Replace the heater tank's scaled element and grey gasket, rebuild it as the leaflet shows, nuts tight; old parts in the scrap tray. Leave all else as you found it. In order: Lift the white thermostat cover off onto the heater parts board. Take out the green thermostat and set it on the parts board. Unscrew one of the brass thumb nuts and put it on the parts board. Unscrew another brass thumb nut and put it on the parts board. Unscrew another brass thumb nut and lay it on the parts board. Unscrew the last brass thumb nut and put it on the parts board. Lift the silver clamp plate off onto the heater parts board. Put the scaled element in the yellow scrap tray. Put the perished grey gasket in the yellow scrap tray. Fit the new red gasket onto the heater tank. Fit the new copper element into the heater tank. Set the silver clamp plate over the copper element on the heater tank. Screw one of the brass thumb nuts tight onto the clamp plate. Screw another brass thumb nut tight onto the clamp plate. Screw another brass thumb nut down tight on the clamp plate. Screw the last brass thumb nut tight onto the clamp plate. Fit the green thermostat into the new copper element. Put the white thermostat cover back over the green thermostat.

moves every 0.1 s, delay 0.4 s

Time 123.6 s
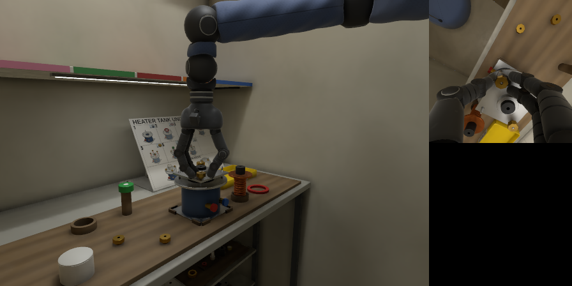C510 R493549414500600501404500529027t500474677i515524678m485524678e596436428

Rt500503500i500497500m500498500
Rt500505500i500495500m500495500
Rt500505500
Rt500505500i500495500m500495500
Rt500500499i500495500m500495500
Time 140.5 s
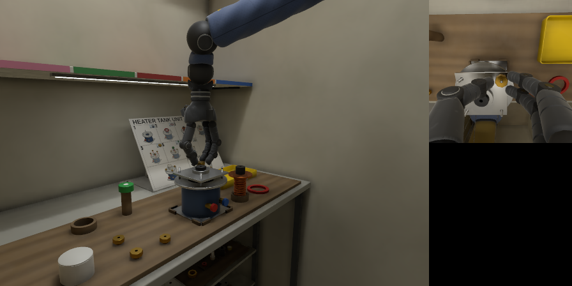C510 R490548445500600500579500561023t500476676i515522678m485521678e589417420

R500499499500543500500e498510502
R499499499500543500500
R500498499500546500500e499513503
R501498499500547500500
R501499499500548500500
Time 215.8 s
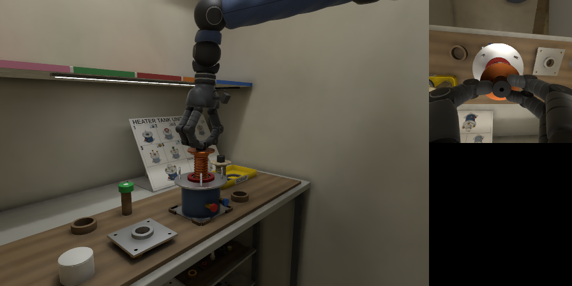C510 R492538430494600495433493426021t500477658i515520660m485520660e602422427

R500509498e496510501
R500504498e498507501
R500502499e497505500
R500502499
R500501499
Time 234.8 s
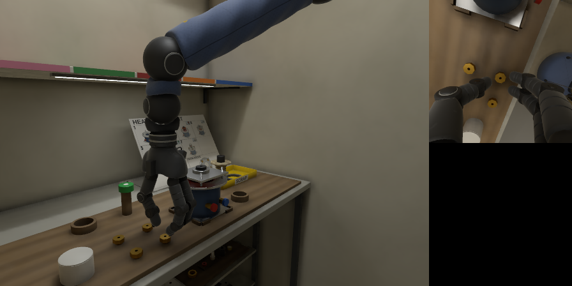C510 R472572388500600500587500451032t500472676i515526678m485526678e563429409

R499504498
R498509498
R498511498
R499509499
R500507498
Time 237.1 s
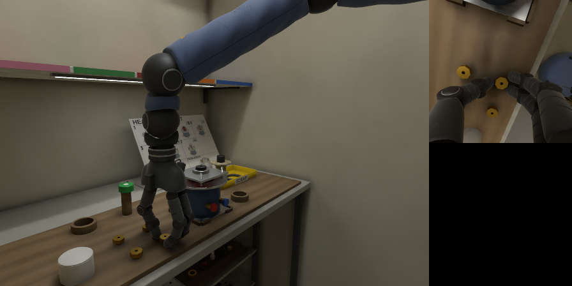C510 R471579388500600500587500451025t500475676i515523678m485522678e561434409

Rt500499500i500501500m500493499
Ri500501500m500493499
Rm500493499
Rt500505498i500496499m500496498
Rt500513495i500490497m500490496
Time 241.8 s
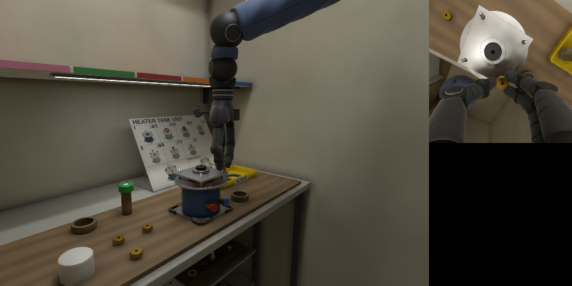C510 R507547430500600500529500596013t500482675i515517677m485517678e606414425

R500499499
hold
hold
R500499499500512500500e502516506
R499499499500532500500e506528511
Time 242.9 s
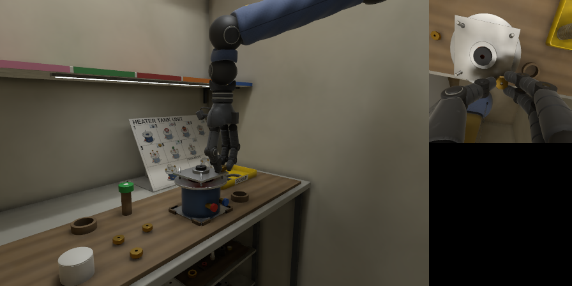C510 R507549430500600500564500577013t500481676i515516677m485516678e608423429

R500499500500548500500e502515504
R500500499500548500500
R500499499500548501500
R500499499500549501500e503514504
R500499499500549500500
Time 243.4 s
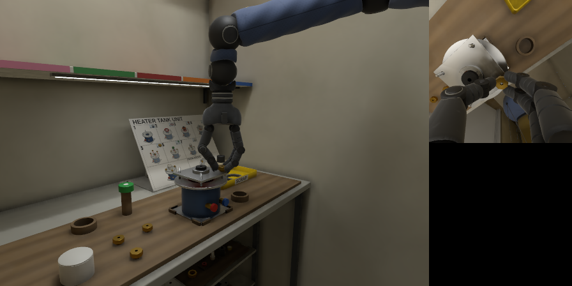C510 R506549431500600500600500502013t500481676i515516677m485516678e609428431

R500499499500548500500
R500500499500548500500e502514503
R501499499500548500500
R501499499500548500500e501511502
R500500498500548500500
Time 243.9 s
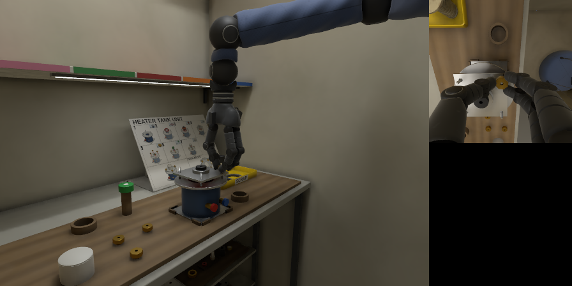C510 R507549431499600500562501422013t500481676i515516677m485516678e611435433

R500499498500548500500
R500499498500548500500e501512502
R500500498500548500500
R500499498500547500500e500509501
R500499498500546500500i500486494m500488496e499502500
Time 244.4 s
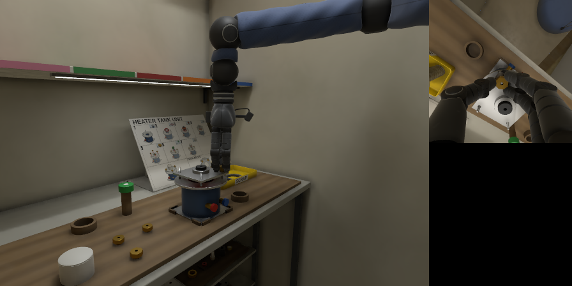C510 R507549431499600501477501403013t500481676i515516677m485516678e612440434

R500499498500545500500
R499499498500544500500e497498499
R499499498500544500500e497491498
R499499498500546500500
R499499498500547500500
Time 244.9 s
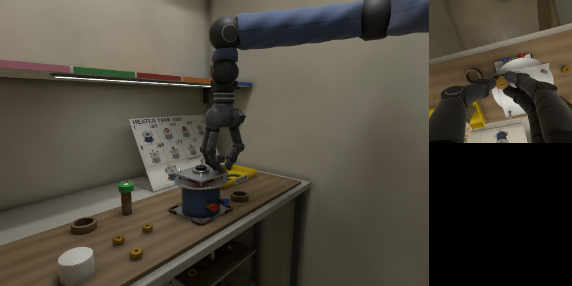C510 R508549431500600501410500457013t500481676i515516677m485516678e613444434

R499499498500548500500e499510501
R499499498500548500500
R499499498500545500500
R499499499500528500500
hold
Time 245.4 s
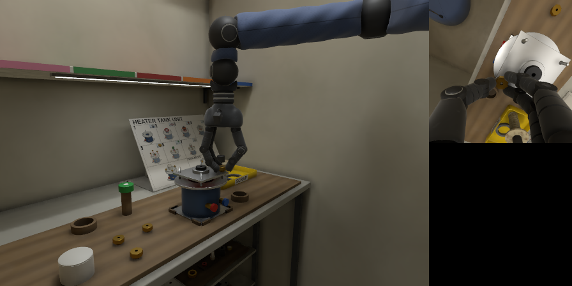C510 R508549431500600501408500540013t500481676i515516677m485516678e612444434

hold
hold
R500499499t500509497i500493498m500494498e498495499
R500498499501498500500t500500501i500499500m500499500e497488498
R500497499501490500500t500498500i500501500m500502500e498487498
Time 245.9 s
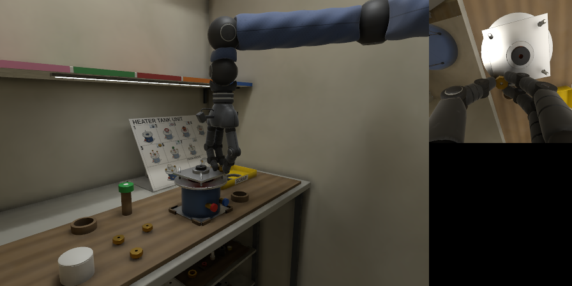C510 R507549430500600500448500585013t500481676i515516677m485516678e612447435

R500495499500480500500t500498500i500503500m500503500
R500496499500467500500t500497499i500504500m500504500
R500496499500456500500t500497499i500503499m500504499
R501497499500452500500m500503500
R501498499500453500500i500502500m500503500
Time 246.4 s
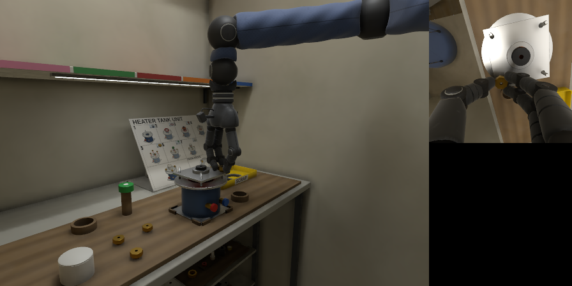C510 R507549430500600501443499582016t500479677i515517678m485516678e612443434

R501499499500452500500i500502500m500503500e498491498
R500499499500452500500i500503501
R499498499501452500500t500500501m500502500
R499498499501452500500e498492498
R499498500500452500500
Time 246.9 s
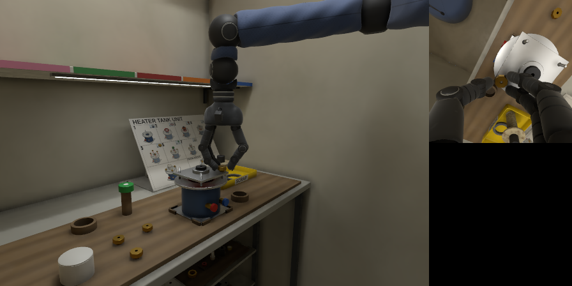C510 R508548431500600501402500518024t500475676i515521677m485521678e612440434

R500498500500453500500e499491498
R500499499500453500500
R499498498500452500500e496491497
R499498498500452500500
R500498499501453500500e496489496
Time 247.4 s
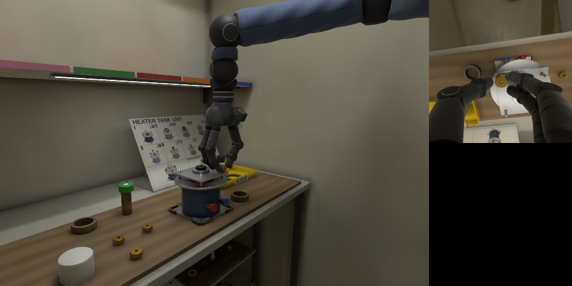C510 R507548431500600501426501433027t500475677i515523678m485524678e611434432

R499498499501452500500
R499498498500452500500
R499498498500452500500e495489496
R500498498500451500500
R500498497500450500500
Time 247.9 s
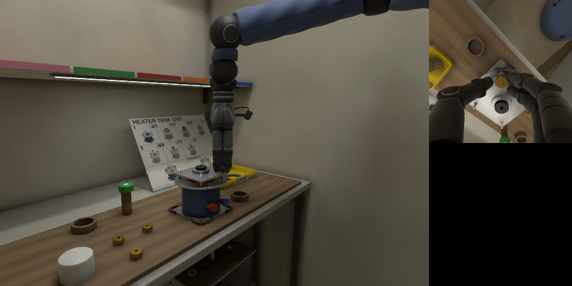C510 R507548431499600501506501400027t500475677i515523678m485524678e610427431

R500499498500450500500e494488494
R500499498500450500500
R500498497500450500500
R501498497501450501500e493486493
R500498498500449501500
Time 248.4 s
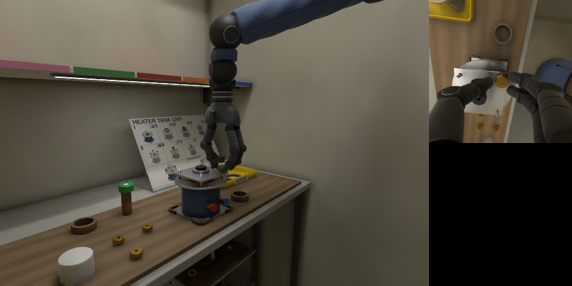C510 R506548431500600500583500445027t500475677i515523678m485524678e607420428

R500497498500450500500
R501498498500450500500
R501498498500450500500e490485490
R501499498500450500500
R501499499501455500500e496497497
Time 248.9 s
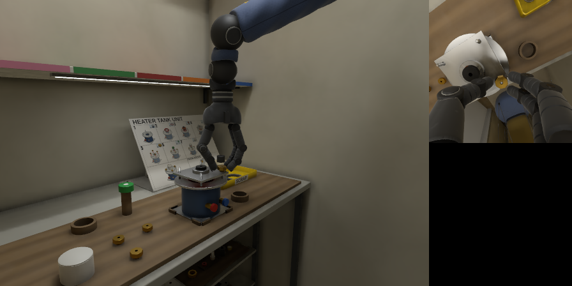C510 R506548430500600500593500536027t500475677i515523678m485524678e604411424

R502501499501462500500e505516509
R501501499500475500500e505519510
hold
R499499498500498500500
hold
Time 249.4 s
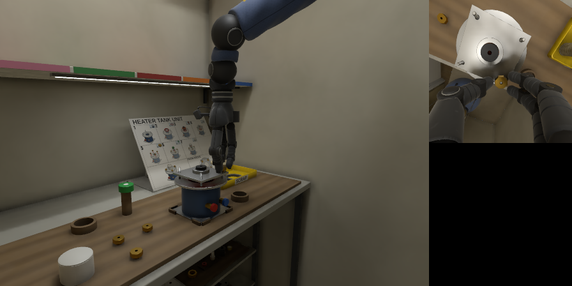C510 R507548430500600500528500596027t500475677i515524678m485524678e600404419

Rt500502499i500499500m500499500
R500498498t500506499i500496500m500496500e500506503
R500498498t500505500e502510505
Rt500504500i500496500m500496500e501509504
Rt500499500i500496500m500496500
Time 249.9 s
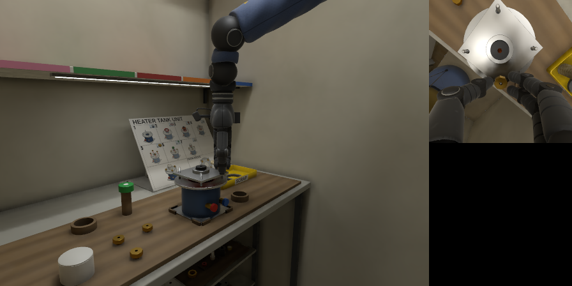C510 R507549430500600500505500600027t500475677i515524678m485524678e602408422

Ri500496500m500496500
Ri500496500m500501500
Rt500502500i500499500m500499500
Rt500506498i500497498m500496498
Rt500509497i500495498m500494498
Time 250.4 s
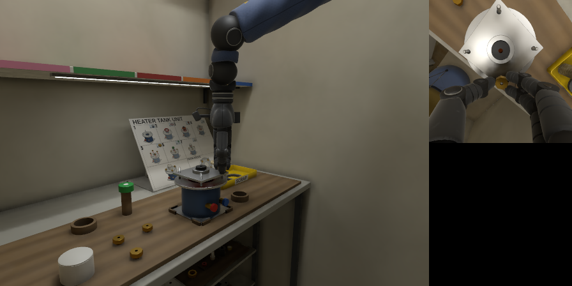C510 R507549430500600500506500600019t500478677i515518678m485519678e603410423

R500498498500501500500
R500498498500515500500t500507498e503515507
R499498499500535500500
R500498499500547500500i500494498m500494498
R499498499500550500500t500507498i500494498m500494498
R499498499500549500500t500508497i500493498m500493498
R500498499500550500500t500509497e503516506
R500499499500549500500
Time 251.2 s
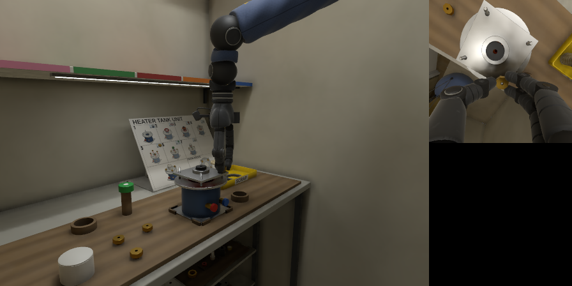C510 R507549430500600500530500595015t500480676i515517678m485518678e605414425

R500499498500547500500i500493497
R500498498500544500500e501513504
R500499499500543500500e499505501
R500498498500546500500
R500498498500549500500
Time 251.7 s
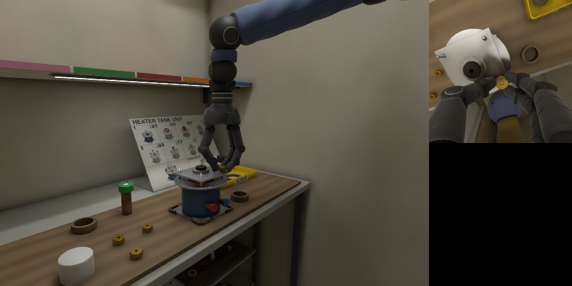C510 R506549430500600500595500532014t500481676i515517678m485518678e608423429

R500499499500549500500
R500499498500548500500e500513503
R500498498500548500500
R500498498500548500500
R500499498499547500500
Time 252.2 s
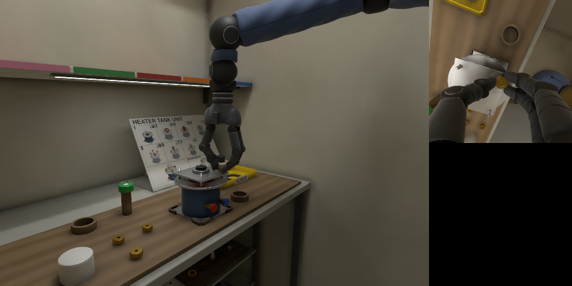C510 R506549431499600500585501448014t500481676i515517678m485517678e610428431

R500498498499547500500e501513503
R500498497500547500500
R500498497500548500500e500511502
R500498497500548500500
R500498497500548500500
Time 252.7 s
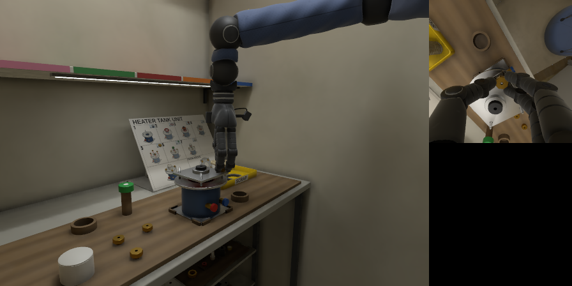C510 R507549431499600500511501401014t500481676i515517677m485517678e612435433

R500498498500548500500e498510501
R499499498499547500500
R499499497499546500500
R500498497500544500500e499510501
R499499497500544500500e499502500
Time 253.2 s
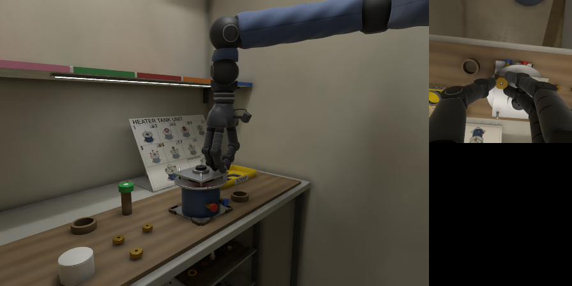C510 R507549431499600501429500430014t500480676i515516677m485517678e613440434

R499498497500544500500
R499498497500545500500e497498499
R499499498500545501500e499493499
R499498498500546501500
R499498498500541500500i500495498e500508501
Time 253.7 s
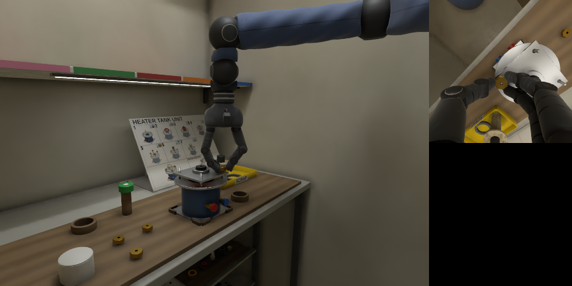C510 R507549431500600501400500508014t500480676i515516677m485517678e612444434

R499499498500524500500
hold
R500498498500501500500
hold
hold
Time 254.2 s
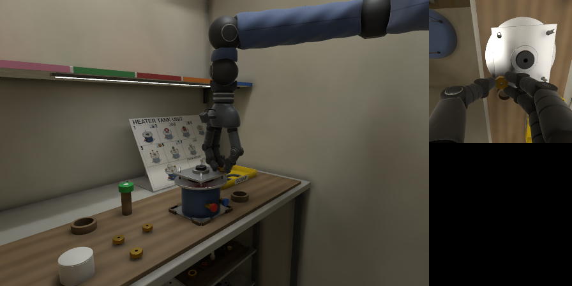C510 R507549430500600501439499579014t500480676i515516677m485517678e612443434

Rt500505498i500497499m500497499e498496499
R500497498500498500500t500501500i500499500m500499500e498490498
R500496498500490500500t500499500i500501500m500501500e498490498
R500496499500480500500t500497500i500502500m500502500e499495499
R500496499500467501500t500496500i500503500m500504500
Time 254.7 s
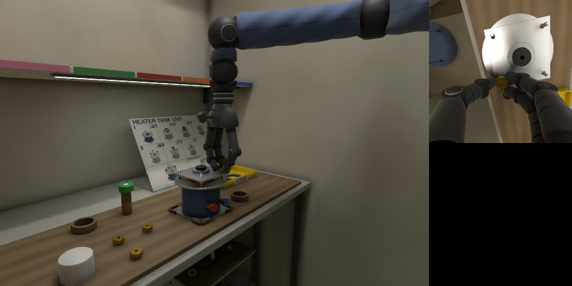C510 R507549430500600501445500583014t500480676i515516677m485517678e612444434

R500497499500457501500i500504500
R501498500501453500500t500497500m500503500e498492498
R501499500501452500500t500499500
R500498499500451500500i500502500m500502500
R500498500500453500500e498491498
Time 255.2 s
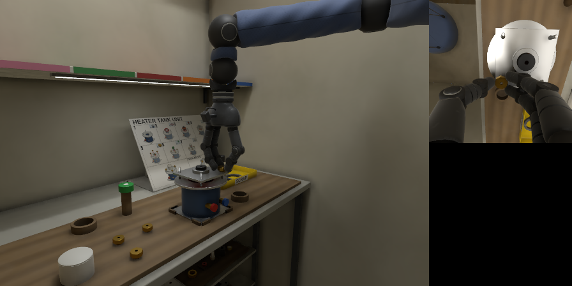C510 R507548430500600501423499563020t500477677i515519678m485520678e612439434

R500498500501452500500
R499498499501452500500i500501500
R499498499500453500500e494490496
R499498499500453500500
R500498499501453500500
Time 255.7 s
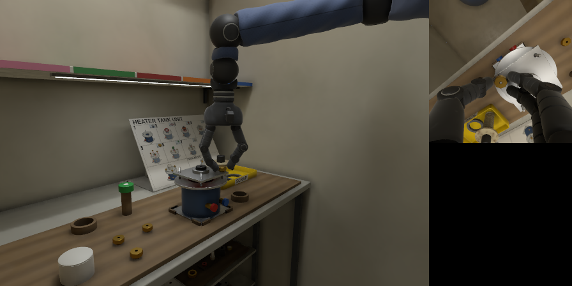C510 R507548431499600501402499479026t500475677i515523678m485523678e612433432

R500499499501452500500e495490496
R500499498500452500500
R499498498500451500500
R499498498501450500500e493489495
R499498498501450500500
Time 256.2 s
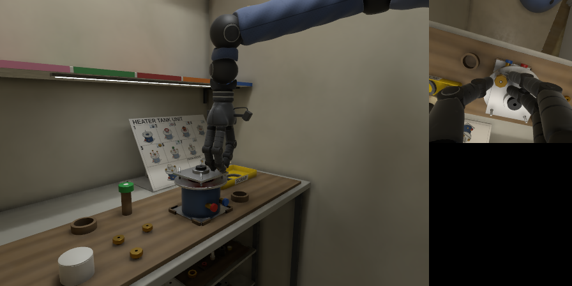C510 R507548431499600501457500410026t500475677i515524678m485524678e610427431

R499497498500451500500e494487494
R500499498500451500500
R500498498500450500500e492487493
R501499498500449500500
R500498498501450500500e491484491
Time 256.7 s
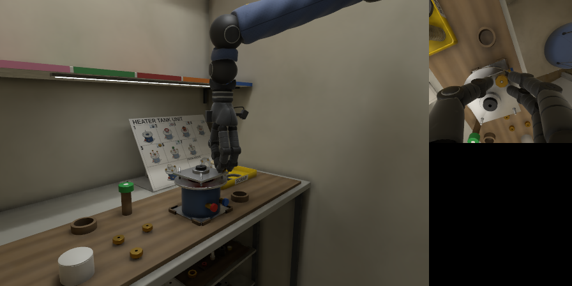C510 R506548431499600501547501412026t500475677i515524678m485524678e607420428

R500498497501450500500
R500497497500450500500
R500498498500450500500
R500498498500450500500e490486490
R501498499500451500500
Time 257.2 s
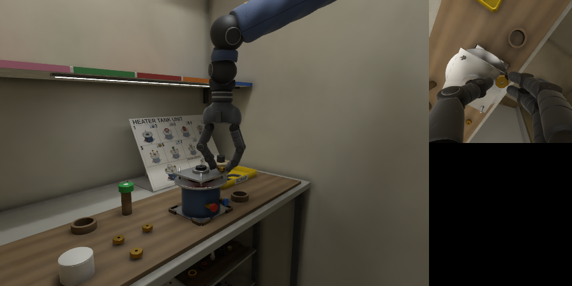C510 R506548431500600500599500486026t500475677i515524678m485524678e603411423

R501498498500450500500
R502499498500449500500
R502500498500456500500e497501499
R501501499500465500500e505514509
R501501500500480500500e505515510
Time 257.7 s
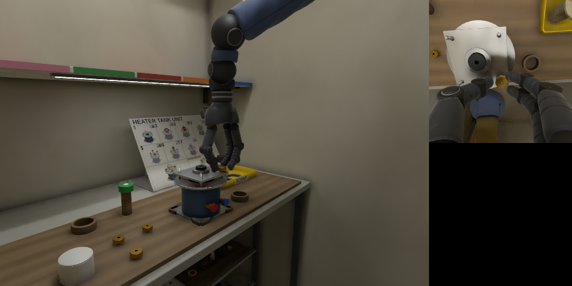C510 R506548430500600500569500572026t500475677i515524678m485524678e599402418

hold
hold
hold
hold
hold
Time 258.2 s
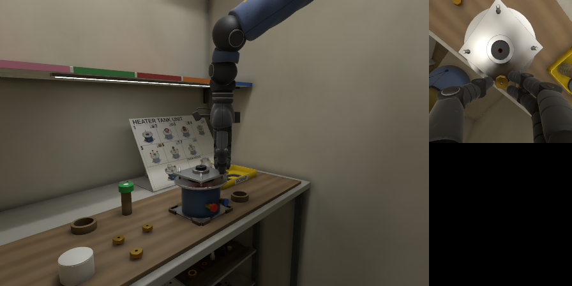C510 R507549430500600500504500600026t500475677i515524678m485524678e599402418

Rt500505500i500495500m500495500
hold
Rt500505500m500495500
Rt500501500i500495500m500495500
Ri500495500m500494500
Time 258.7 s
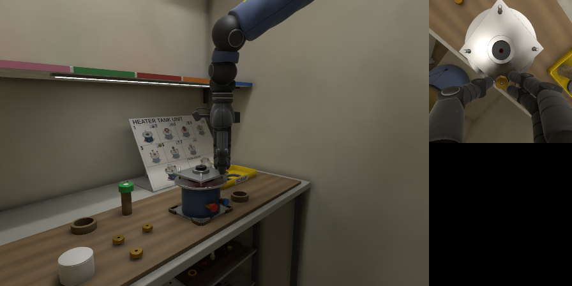C510 R507549430500600500504500600026t500475677i515524678m485524678e599402418

Ri500499500m500499500
Rt500506498i500498499m500497498
Rt500510497i500496498m500495498
Rt500513495i500493497m500492497
Rm500492497
R499499498500511500500i500492497m500491497e507519511
R499498498500530500500t500509497i500494498m500493498e517541524
R500498500500544500500t500508498
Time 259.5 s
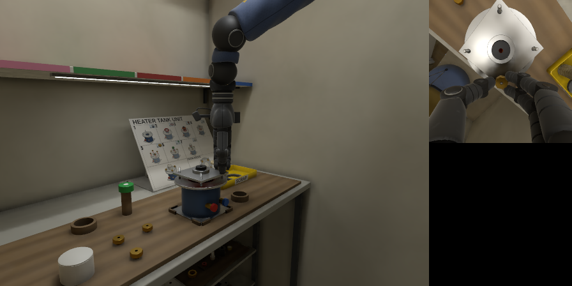C510 R507549430500600500504500600016t500479677i515518678m485518678e599402418

R500498500500550500500t500509497i500493498m500492497
R499498498501551500500t500511496i500493498m500492497
R499498498501550500500
R499499499500549500500
R500499499500549500500i500492497e503517506
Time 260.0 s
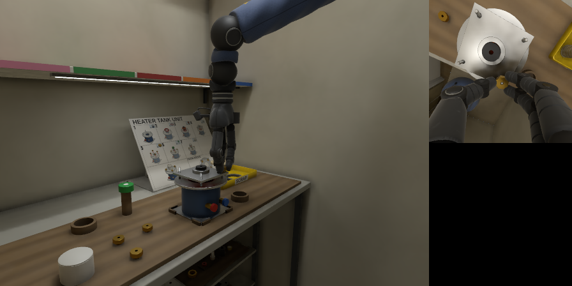C510 R507549430500600500541500591014t500480677i515517678m485517678e604413424

R500498499500549500500
R500498499500548500500
R500499499500545500500e502509503
R501498499500543500500e500504501
R500498499500545500500
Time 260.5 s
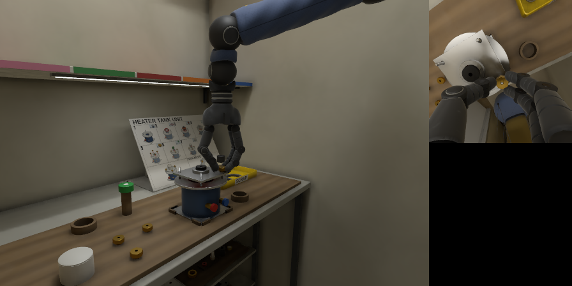C510 R506549430500600500598500519014t500481677i515517678m485517678e607422428

R501499499500547500500
R501498498500549500500e501515504
R501498498500550500500
R500498498500550500500
R501498498499549500500e501513503
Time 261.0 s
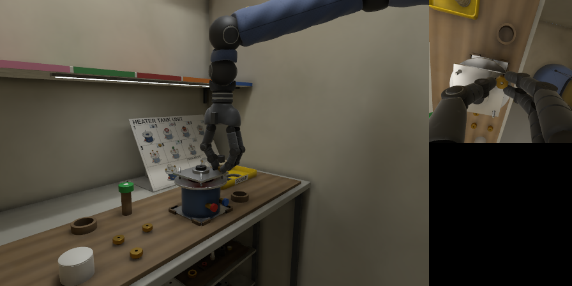C510 R506549431500600500578501438014t500481677i515517678m485517678e609427430

R500498498500548500500
R500499497500547500500
R500498497500548500500
R500498498500547500500e500512502
R500499497500548500500
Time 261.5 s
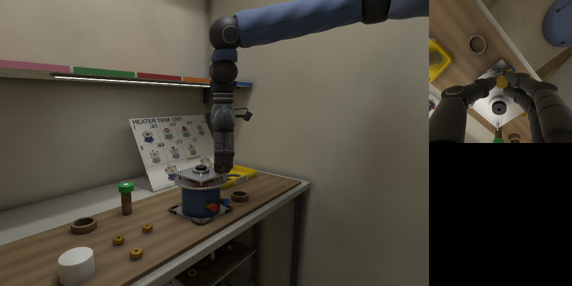C510 R507549431499600500497500400014t500481677i515517678m485517678e611434432

R500498497500548501500e501511502
R500498497500547501500
R500498497500547500500
R499499497499547500500e498511501
R499498497499546500500
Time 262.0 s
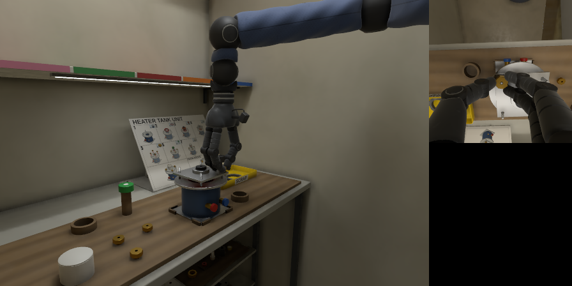C510 R507549431500600501420500440014t500480677i515516678m485516678e612440434

R499498497500545500500e498496499
R499499497500545500500e499494499
R499498497500546500500
R499498498500538501500
R499499498500519501500
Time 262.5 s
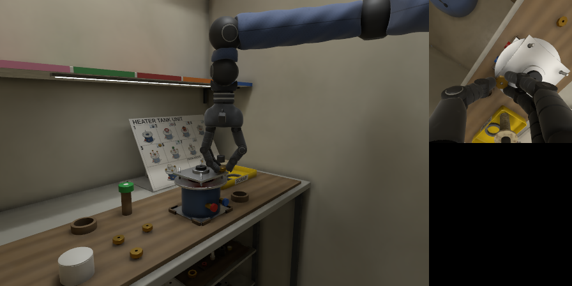C510 R508549431500600501403500524014t500480677i515517678m485516678e613444435

hold
R499498498500500500500
hold
Rt500506498i500496499m500496499e498497499
R500498498t500501500i500499500m500499500e499493499
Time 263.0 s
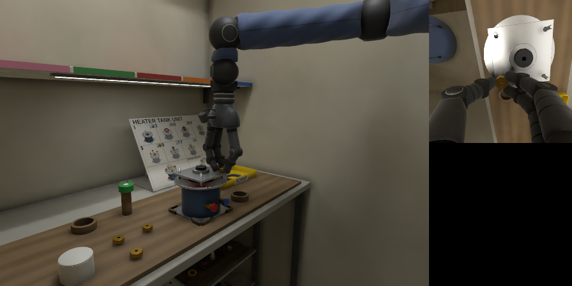C510 R507549430500600501440499580014t500481677i515517678m485516678e613445435

R500497498500495500500t500499500i500501500m500501500e498488498
R500496499500486500500t500497500i500503500m500503500e495476495
R500496499501475500500t500496499i500504499m500504499e496472494
R500495499501463500500t500495500i500505500m500506500e496480495
R501497500500455500500t500496500m500506500e498489497
